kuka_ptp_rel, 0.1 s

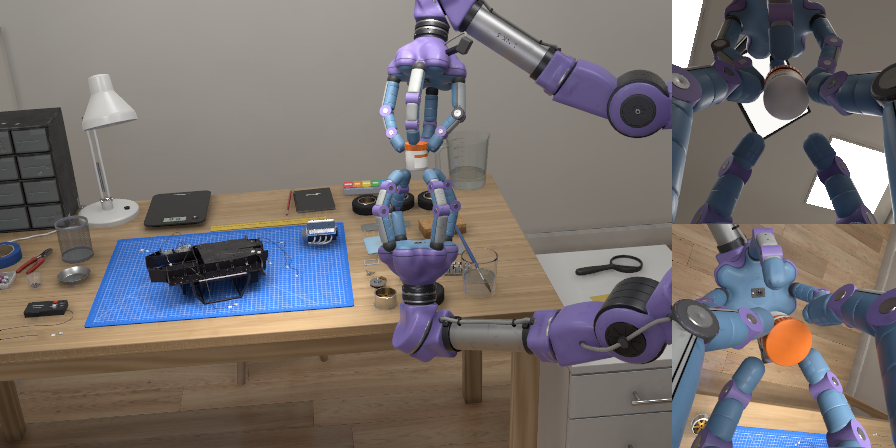R joints 76 -12 46 106 -158 88, 720 36 480, -11 58 -81, 98 19 0, 35, tips 0 -25 180, 38 0 179, 1 30 183, -38 0 179. L joints 41 -9 33 -63 117 -17, 712 65 420, 13 -31 94, 82 -50 -28, 55, tips 0 37 178, 37 0 179, 0 -37 179, -38 0 178. Camera 103 1383 1010, 46 -78 -42, -87 -48 -6

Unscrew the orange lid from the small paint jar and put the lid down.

R: PTP_REL {A1 -0.91, A2 -0.28, A3 0.67, A4 -0.91, A5 0.59, A6 -0.63}
R: GRIP(20.0)
L: PTP_REL {A1 0.04, A2 -0.02, A3 -0.12, A4 -0.05, A5 0.08, A6 -0.10}
L: GRIP(55.8)
